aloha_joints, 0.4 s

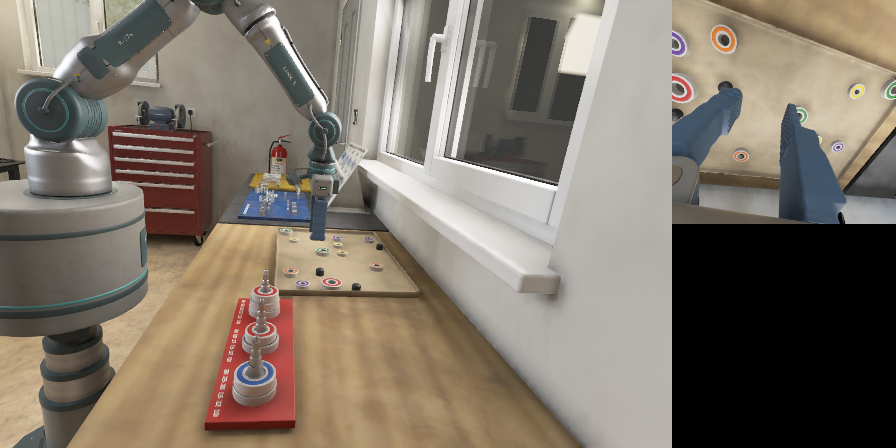R joints 25 41 101 9 39 -9, 546 -215 891, 3 9 -100, 39 91 10, 51. Torso joints 200. Base. Camera 116 -991 1156, 51 81 -27, 86 -51 9
[0.439, 0.708, 1.762, 0.156, 0.683, -0.153, 0.57, 0.200, 0.000, 0.000, 0.000]

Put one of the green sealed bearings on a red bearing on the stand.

[0.334, 0.811, 1.660, 0.178, 0.669, -0.067, 0.58, 0.200, 0.000, 0.000, 0.000]
